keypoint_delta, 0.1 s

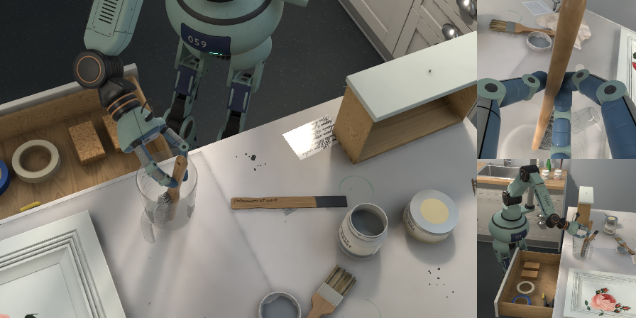R -72 961 550, 58 38 -72, -81 22 -54, 7, tips 0 -17 145, 10 4 145, 2 7 140. Camera 1290, 4 85 53, 100 -5 0

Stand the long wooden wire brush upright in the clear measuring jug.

R498501499515493511487503492t498533476i477478479m518481479
